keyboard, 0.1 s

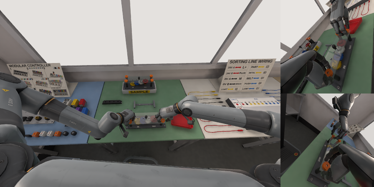R 156 606 254, 1 100 0, -100 1 6, 31, tips 16 23 123, 26 71 124, 6 71 124, -13 40 66. L -69 604 246, -1 100 1, -56 1 -83, 23, tips 17 -25 124, 25 -66 125, 6 -64 125, -13 -41 66. Base. Camera 1505, 0 78 62, 100 0 0

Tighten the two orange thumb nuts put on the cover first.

R> a1 r1 q10 L> x10 thumb 2 -12 -3 index -1 5 -2 middle 0 6 -2
